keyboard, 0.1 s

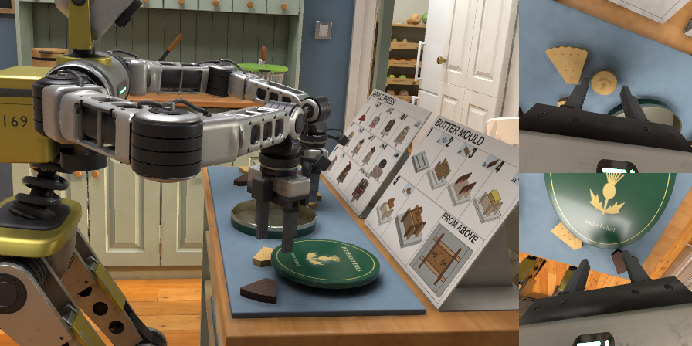R 45 380 964, 0 100 0, 62 0 -79, 60. L 142 426 1390, 0 100 0, 21 0 -98, 56. Base. Camera 471, 1 26 96, 100 -5 0

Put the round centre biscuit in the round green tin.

L> f4
